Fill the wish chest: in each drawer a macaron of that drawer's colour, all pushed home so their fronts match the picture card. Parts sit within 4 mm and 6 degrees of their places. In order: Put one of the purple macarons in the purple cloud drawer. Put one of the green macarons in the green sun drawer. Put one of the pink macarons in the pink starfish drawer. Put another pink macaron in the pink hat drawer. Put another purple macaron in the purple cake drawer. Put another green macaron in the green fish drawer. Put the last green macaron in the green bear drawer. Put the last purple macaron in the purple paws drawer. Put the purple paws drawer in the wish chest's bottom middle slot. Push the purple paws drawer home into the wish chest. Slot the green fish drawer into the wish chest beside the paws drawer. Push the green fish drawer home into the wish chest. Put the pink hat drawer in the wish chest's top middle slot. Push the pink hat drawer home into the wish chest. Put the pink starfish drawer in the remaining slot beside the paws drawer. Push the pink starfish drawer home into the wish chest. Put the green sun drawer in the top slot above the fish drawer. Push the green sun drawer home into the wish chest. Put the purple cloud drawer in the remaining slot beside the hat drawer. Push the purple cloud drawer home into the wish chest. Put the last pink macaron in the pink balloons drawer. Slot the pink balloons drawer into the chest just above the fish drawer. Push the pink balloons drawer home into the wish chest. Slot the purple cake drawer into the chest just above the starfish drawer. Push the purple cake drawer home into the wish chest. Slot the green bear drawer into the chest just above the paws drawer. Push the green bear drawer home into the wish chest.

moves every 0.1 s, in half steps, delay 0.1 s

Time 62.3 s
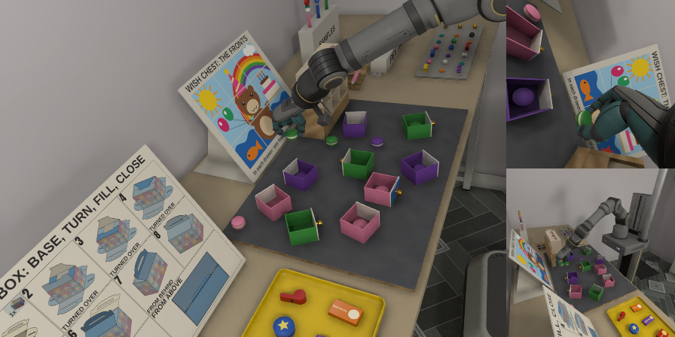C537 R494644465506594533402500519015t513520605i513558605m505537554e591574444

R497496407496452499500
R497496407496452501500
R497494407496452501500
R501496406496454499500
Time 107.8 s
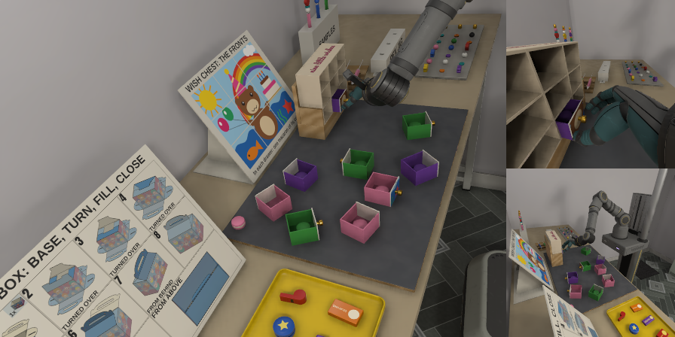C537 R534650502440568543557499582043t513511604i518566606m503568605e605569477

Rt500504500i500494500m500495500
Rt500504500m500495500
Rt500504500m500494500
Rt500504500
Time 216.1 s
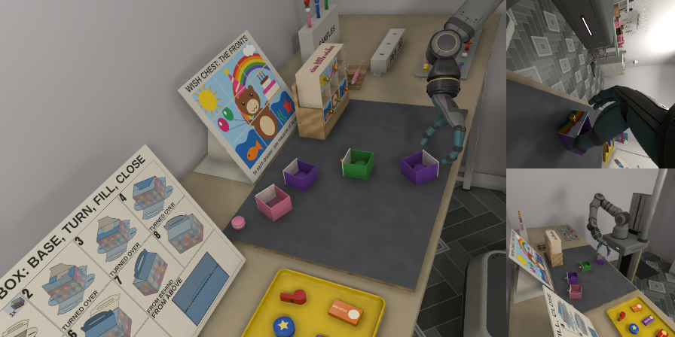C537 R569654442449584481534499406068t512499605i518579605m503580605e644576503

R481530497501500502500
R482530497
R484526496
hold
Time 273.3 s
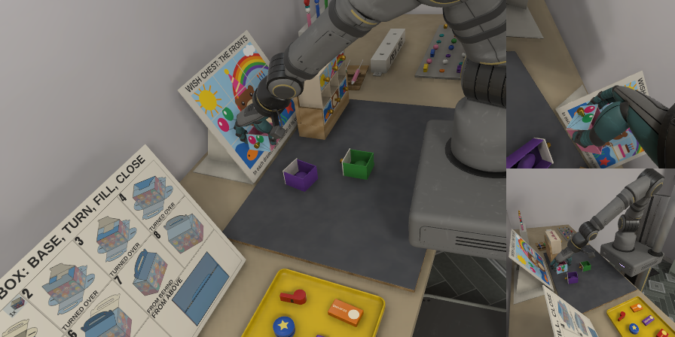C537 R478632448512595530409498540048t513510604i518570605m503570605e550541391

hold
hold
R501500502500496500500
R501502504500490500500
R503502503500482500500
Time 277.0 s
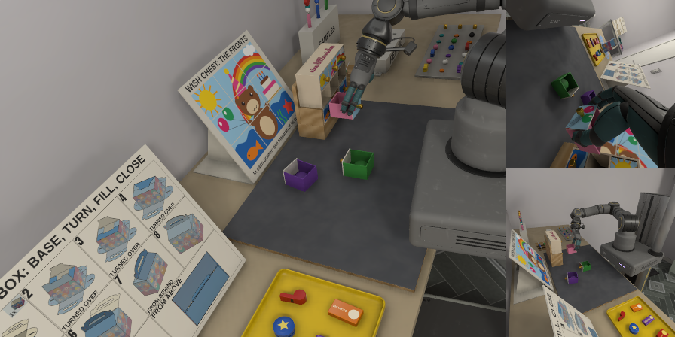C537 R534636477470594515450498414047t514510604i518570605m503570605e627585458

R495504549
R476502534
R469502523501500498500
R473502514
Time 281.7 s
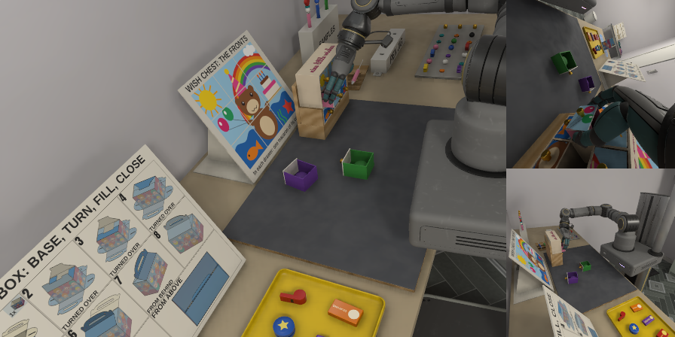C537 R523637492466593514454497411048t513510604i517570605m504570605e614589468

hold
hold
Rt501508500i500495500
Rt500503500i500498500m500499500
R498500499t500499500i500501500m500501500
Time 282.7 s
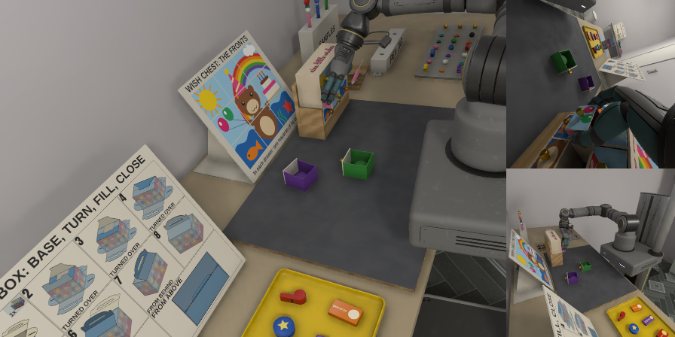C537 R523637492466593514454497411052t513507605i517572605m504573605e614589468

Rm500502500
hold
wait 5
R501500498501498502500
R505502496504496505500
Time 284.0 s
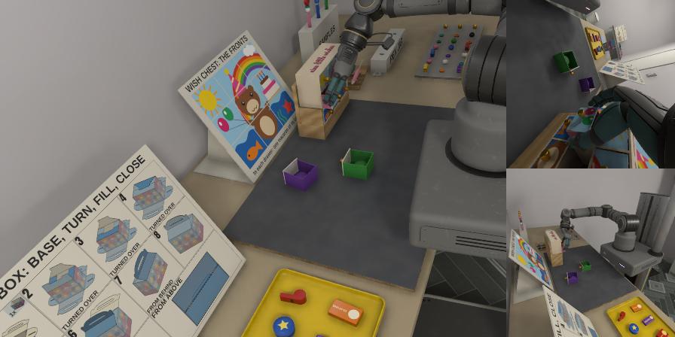C537 R524637491461591516457497410061t513502605i517576605m504576605e616590467

R513504494505492509500e520524488
R512504492507492510500e520522488
R513504494507492509500
R510504493507492510500
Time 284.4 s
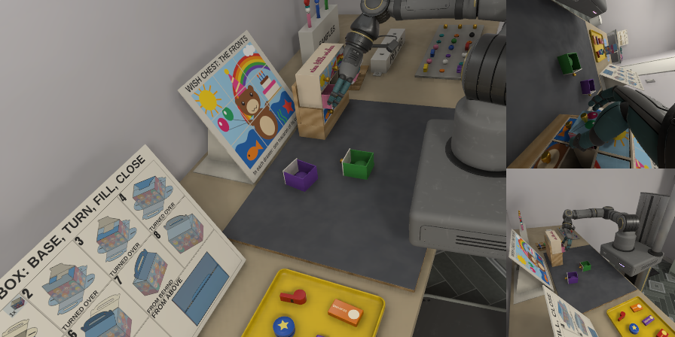C537 R526638490455588517461498408061t513502605i517576605m504576605e620594465

R511504495505492511500
R513504494505492511500
R511504495505492509500
R509504495504494507500
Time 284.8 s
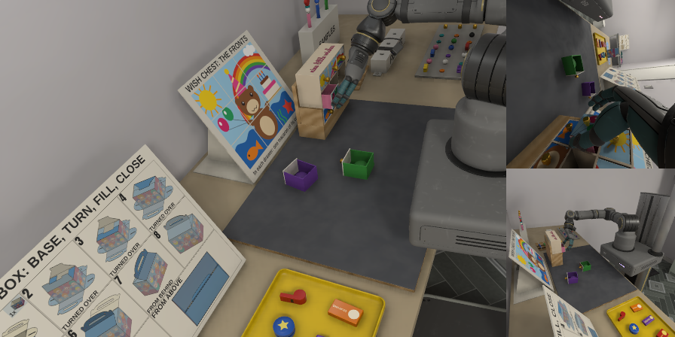C537 R528638489450585518465499406061t513502605i517576605m504576605e622596463

R505502496504494505500
hold
hold
Ri501497501m500498500
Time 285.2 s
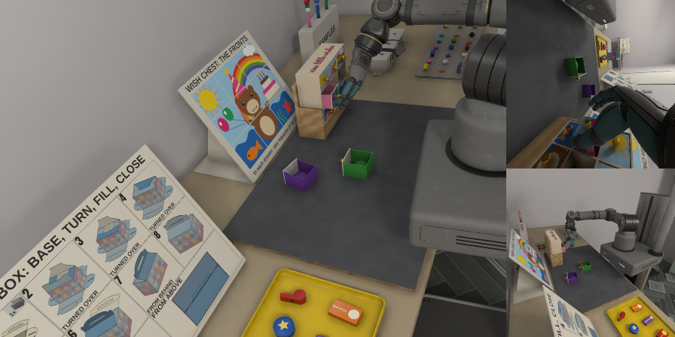C537 R529639489447583518468499405061t513502605i517576605m504576605e624597462

Rt500506500i501491501m500492500
Rt500510500i500488500m500488500
Ri500490500m500488500
Rt500509500i500490500m500488500
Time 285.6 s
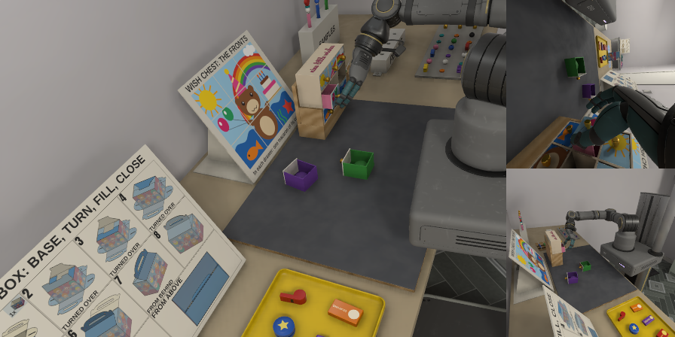C537 R529639489447583518468499405046t513508605i518567606m504567606e624597462

Rt500509500i500494500m500495500
Rt500509500i500494500m500495500
Rt500503499i500495499m500497499
Rt500501500i500498500m500498500
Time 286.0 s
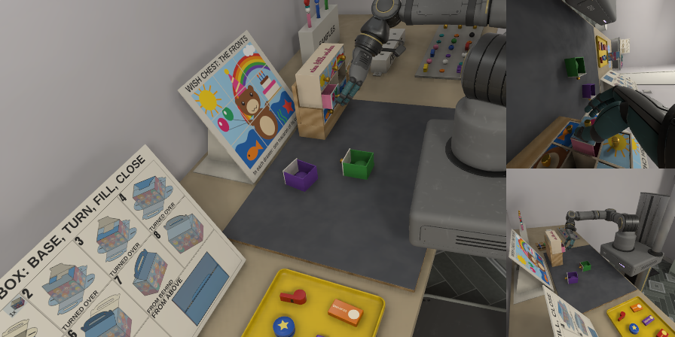C537 R529639489447583518468499405027t513519605i518558606m504558605e624597462

Rt500502500i500499500
Rt500506499i500497499m500499500
Rt500502500i500500499m499500500
Rt499501500i500501500
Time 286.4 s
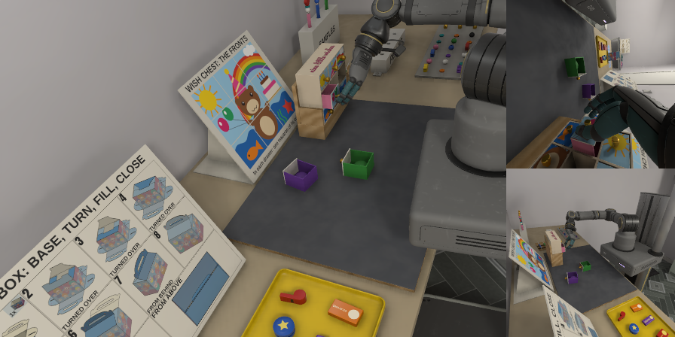C537 R529639489447583518468499405022t513522604i518555605m503557605e624597462

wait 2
R496500501
R493500504
R489500505
R487500506
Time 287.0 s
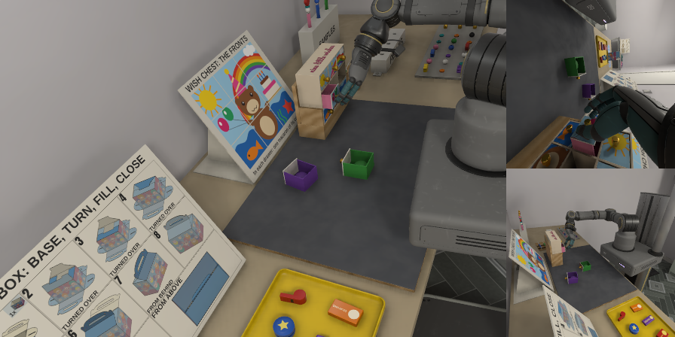C537 R529639489447583518468499405024t512521605i518557605m503558605e623597462

R485500506
R485500506
R483500507
R484500509
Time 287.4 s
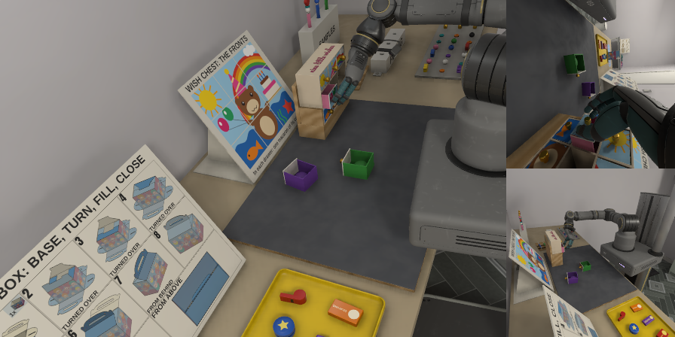C537 R527639490447583517468499405024t512521605i518557605m503558605e622597463

R483500507
R484500509
R486500508500502500500
R486500508
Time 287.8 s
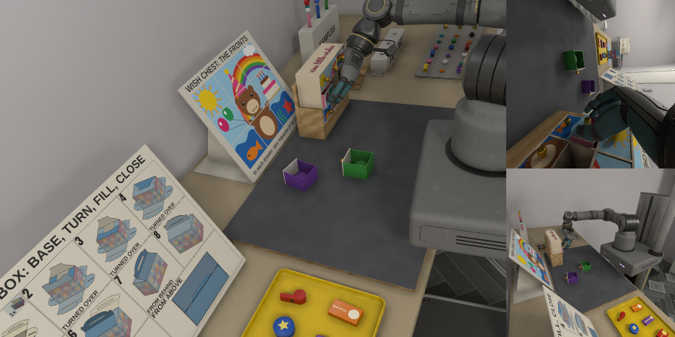C537 R524639491447583517468499405024t512521605i518557605m503558605e620597465

R487500506
R489500505
hold
R493498504
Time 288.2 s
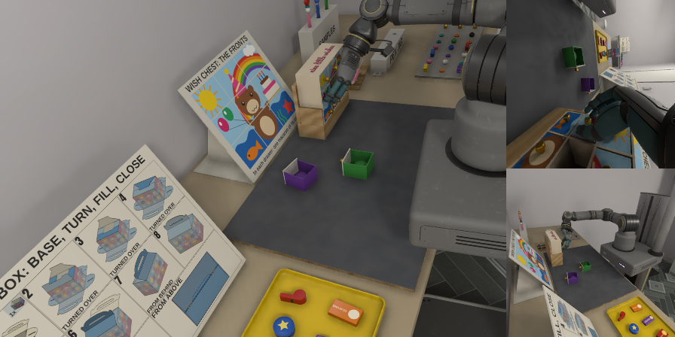C537 R523639492447583518467499406024t512521605i518557605m503558605e618597466

R495498504
R495498504
R495500504
hold
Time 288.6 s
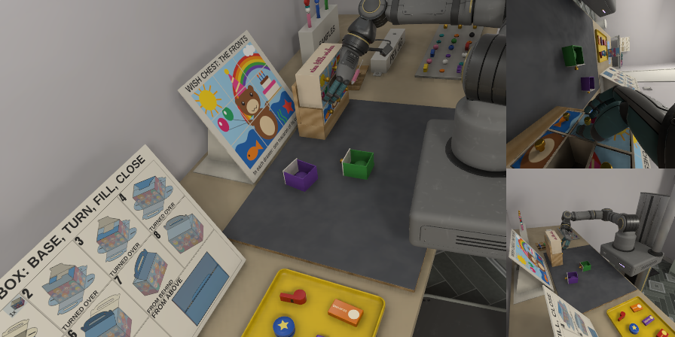C537 R522639493447583518467499406024t512521605i518557605m503557605e618597466

R498500501
hold
Rm500501500
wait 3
R512500492
R525498485499500498500
R533494470498502492500
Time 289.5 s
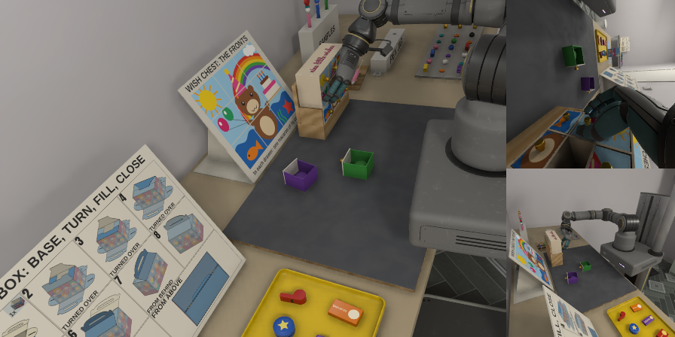C537 R523639492447583518467499406024t512521605i518557605m503558605e618597466

R532488458494506485500t500499500i500502500m500501500
R509484443489516476500
R486482435487524470500t500498500i500502500m500502500
R468484432484532467500
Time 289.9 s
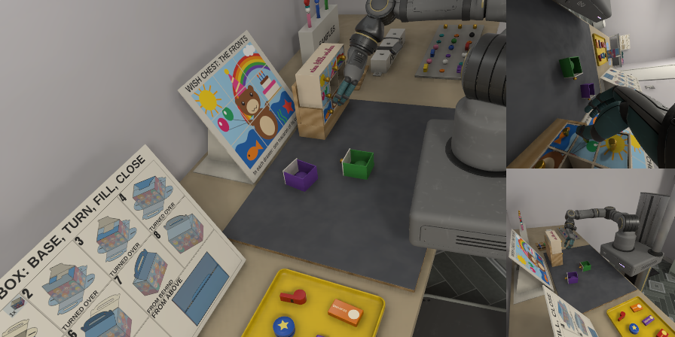C537 R527637486454587518463499407026t512520605i518559605m503559605e622593463

R460484430483536468500t500498500i500502500m500502500
R458486433482542472500t500497500i500502500m500502500
R455486436483544476500i500502500e474440505
R449488444484548482500t501497500i500503500m500503500
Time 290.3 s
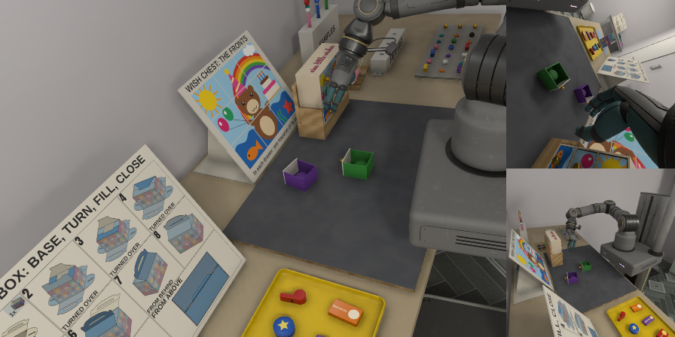C537 R521635474475595517443500418031t512518605i518561605m503562605e618580464

R441488452485550485500i500502500m500502500
R433490463486550487500t500496500i500504500m500503500
R429490468487550489500t500498500i500502500
R426492473487552491500t500496500i500504500m500504500
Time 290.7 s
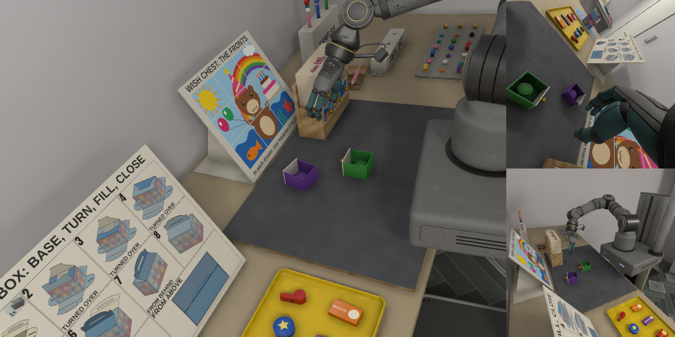C537 R514633468486598515426500433037t513515605i518564605m503564605e613573465

R425492478490552494500t500498500i500502500m500502500
R430492480491552496500t500496500i500504500m500504500
R435492483491552498500t500498500i500502500m500501500
R443494483493554498500t500496500i500504500m500504500
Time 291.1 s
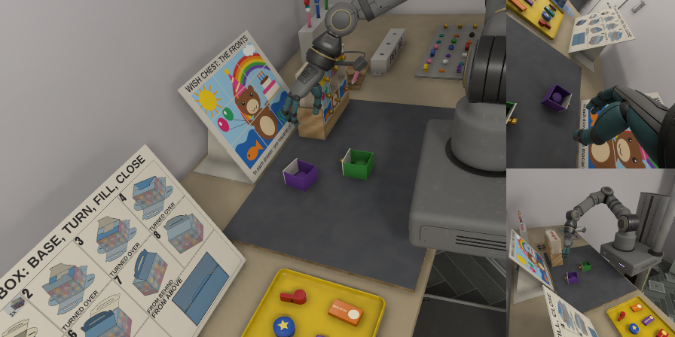C537 R503632464494599512410500456043t513512605i518568605m503568605e602562465

R450496485496554499500i500502500m500502500
R461498486498554499500t500496500i500503500m500504500
R468498488498554501500m500502500
R474500489500554500500t500497500i500503500m500503500
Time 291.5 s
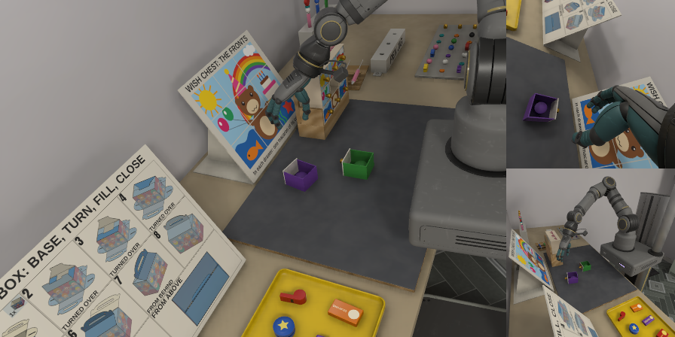C537 R496632462498599510401500483050t512508605i518571605m503571605e591548458

R476502488501554502500t500497500i500503500
R478502489502552501500t500497500i500503500m500503500
R481500491502552501500
R483496492502548501500t500497500i500502500m500503500
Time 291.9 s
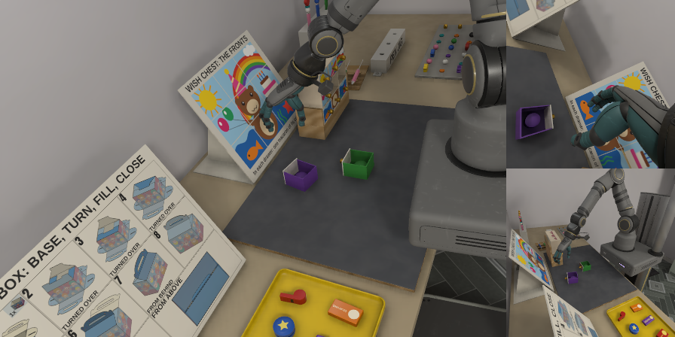C537 R492633460502599510401501511056t512505605i518574605m503574605e577536442

R484494494502546501500i500502500e442480404
R484492494502544501500t500497500i500503500m500503500
R484496496502546501500
R484498496502550501500t500498500i500502500m500502500
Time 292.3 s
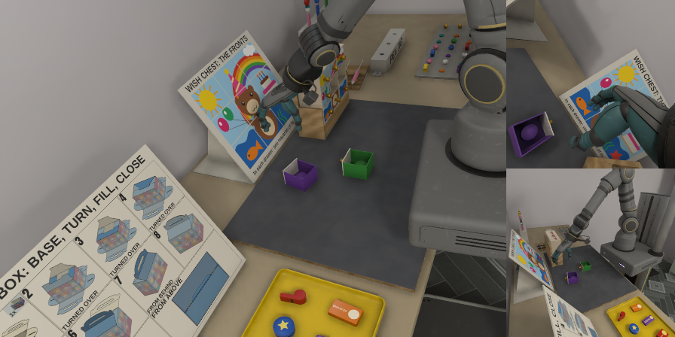C537 R490633458504599510407500538062t512502605i518577605m503577605e565532424

R484500496502552501500
R486500496502554499500t500498500i500502500m500502500
R488502495502554499500
R491502496502554499500
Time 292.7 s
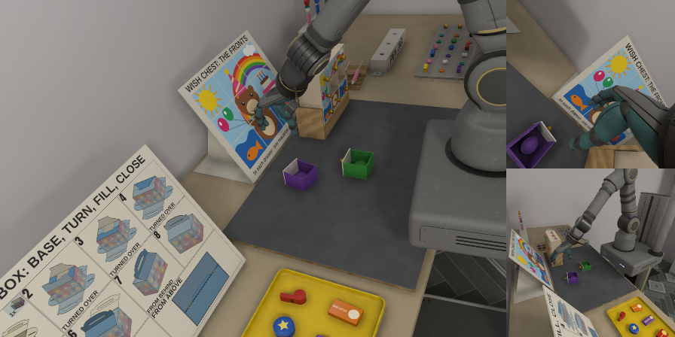C537 R488633458507599510419500559066t512500605i518578606m503578605e562532421

R491504496501554498500
R493504496501554498500
R493506496501554498500
R495506495503554497500
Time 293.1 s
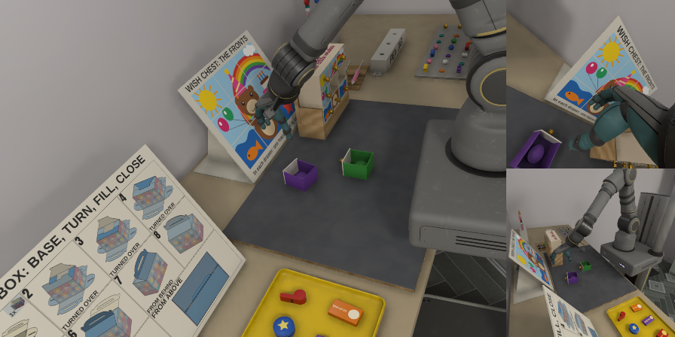C537 R487633457510599508439500580067t512500605i518579606m503579605e557534421

R497506497503554497500
R497506497503554495500
R499506498503554495500
R499508498500554494500
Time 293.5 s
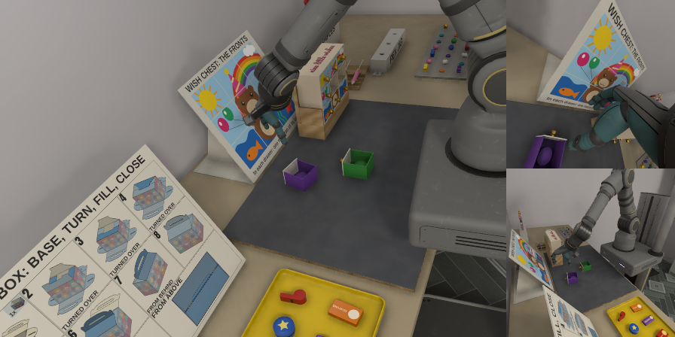C537 R486634456514599506465499594067t512500605i518579606m503579605e552536421

R502510499502554491500
R502512499500552492500
R502514499501552489500
R502516501499552490500
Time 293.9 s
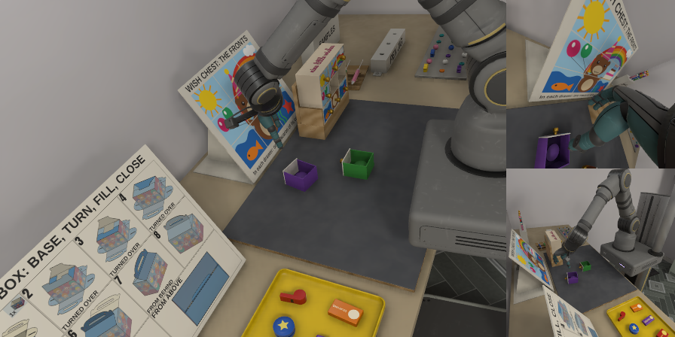C537 R486636456519598502493500600067t512500605i518579606m503579605e545541421

R502518501499552490500
R504520501499552490500
R504522499497552490500
R504524499497554490500
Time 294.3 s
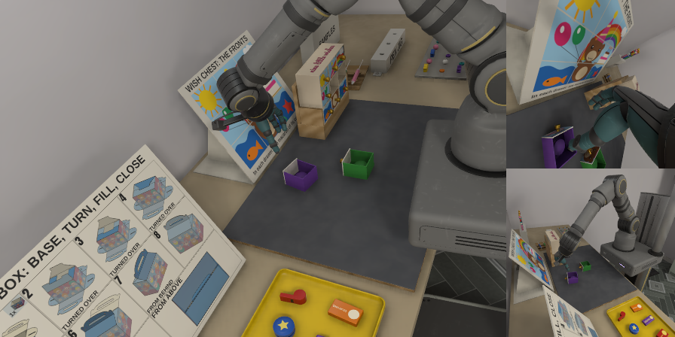C537 R487639456524597496520499598067t512500605i518579606m503579605e538546422

R503526497498552492500
R506528498498550492500
R507534496496546495500
R509540495496542495500
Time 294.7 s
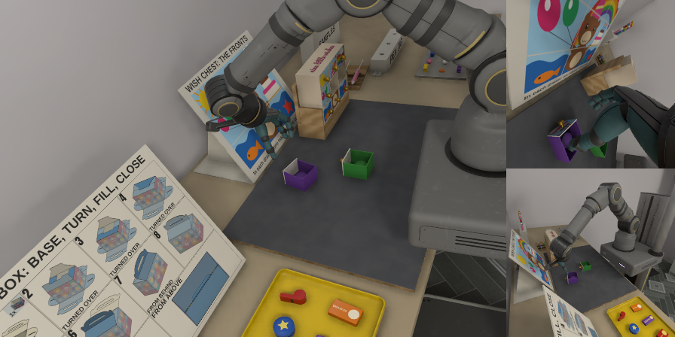C537 R488643455526596488546499589067t512500605i518579606m503579605e532554424

R510544493497536497500
R510544493498530499500e482534518
R510536493498522499500e488526516
R507528496500516500500
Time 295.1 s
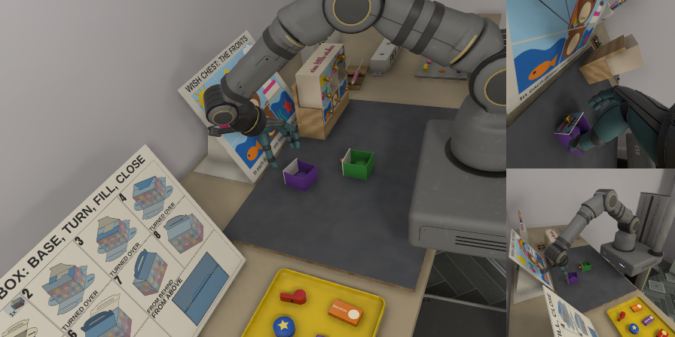C537 R489649453524595481563499578067t512500605i518579606m503579605e528560427

hold
R502508499500504500500
R502502499
hold
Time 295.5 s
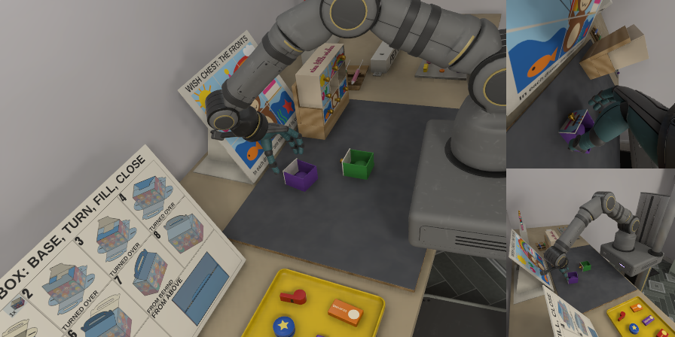C537 R490652453524595480567499575067t512500605i518579606m503579605e527562428

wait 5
R502498501
hold
hold
hold
R501502502
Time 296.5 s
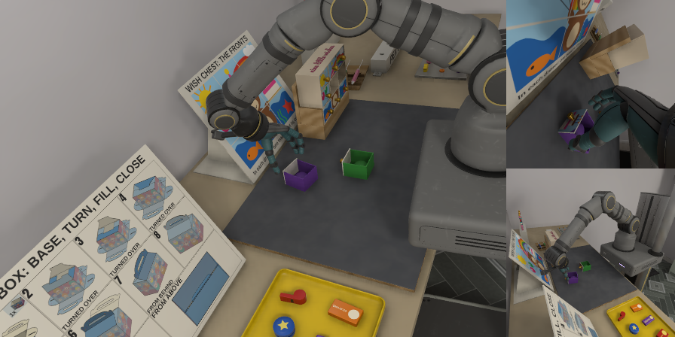C537 R490652453524595480567499575067t512500605i518579606m503579605e527562428

R504510499
R506520498
R509530495
R512534497
R512534497
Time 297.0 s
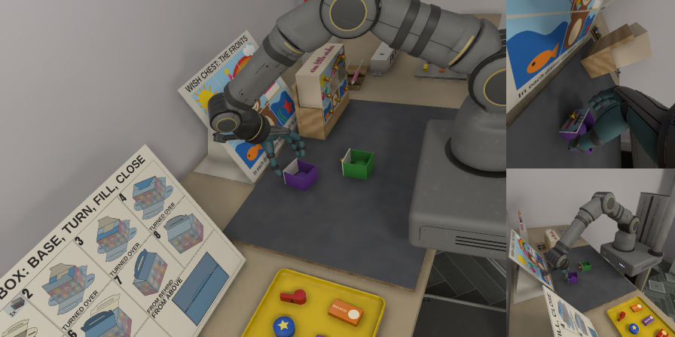C537 R491654452524595480566499575067t512500605i518579606m503579605e526563428

R510530497
R507522496
hold
hold
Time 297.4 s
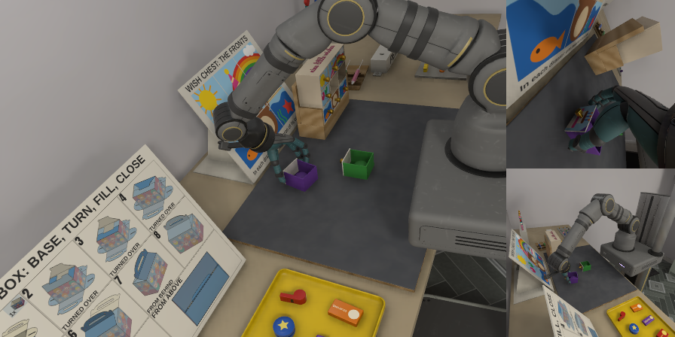C537 R492659452524595480567499575067t512500605i518579606m503579605e526564428

Rt500501500i500498500m500497500
Rt500504500i500496500m500495500
hold
Ri500496500m500495500
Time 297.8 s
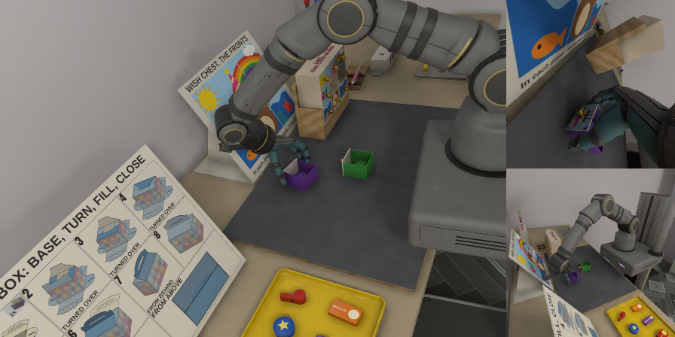C537 R492660452524595480566499575064t512501605i518577606m503577605e525565428

Rt500503500i500496500m500495500
Rt500503500i500496500m500495500
Rt500503500i500496500m500495500
Rt500503500i500496500m500495500
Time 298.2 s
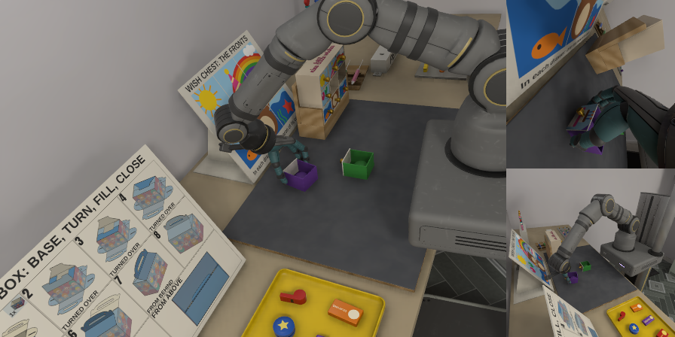C537 R492660452524595480566499575054t512505605i518572605m503570605e525565428

Rt500503500i500496500m500495500
Rt500499500i500495500m500501500
Ri500495500m500501500
Rt500501500i500499500m500499500
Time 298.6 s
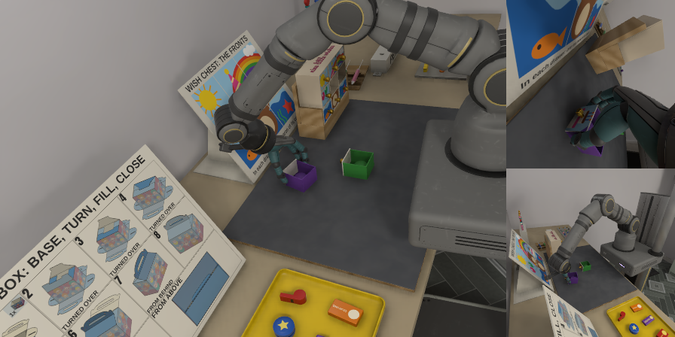C537 R492660452524595480566499575050t513505605i518568606m503568605e525565428

Rt501507500i500498500m500497500
Rt501512499i500496499m500495499
hold
Ri499494499m500495499
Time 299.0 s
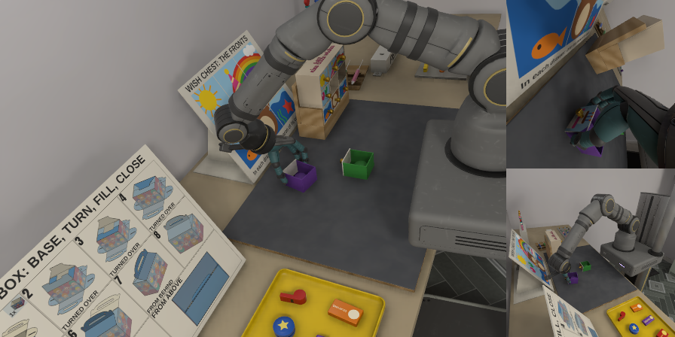C537 R492660452524595480566499575049t513506605i518567606m503568605e525565428

Ri499493499
R501498502t500510500
R501488502500498500500
R500472500500496500500
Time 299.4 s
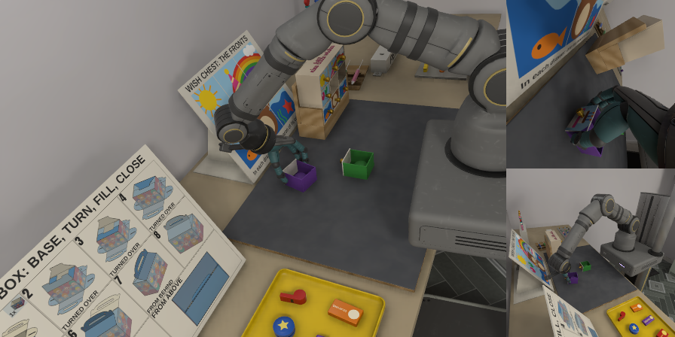C537 R492660452524595480566499575048t513507604i517567605m503567605e525565428

R498448499500492500500
R497430497499486498500
R495424497499474498500
R493428498499462498500
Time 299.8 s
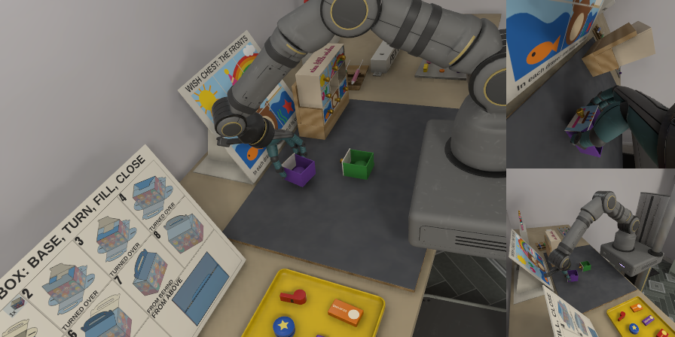C537 R492652451525595481563499578048t513506605i517567605m503567605e528559426

R487440499499454498500
R484450501500450500500
R482460503500450500500
R482468503500448500500
